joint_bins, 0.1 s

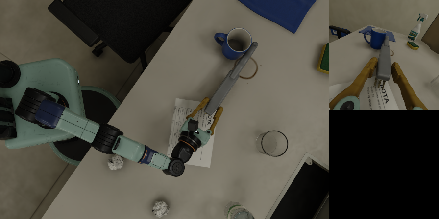R joints 35 80 35 -99 -75 -112, 555 -87 74, 69 68 -25, 70 -71 -1, 35. Torso joints 567. Camera 397 -168 1000, 1 11 -99, 98 -19 -1

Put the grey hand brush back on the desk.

131 123 135 127 126 126 1 128
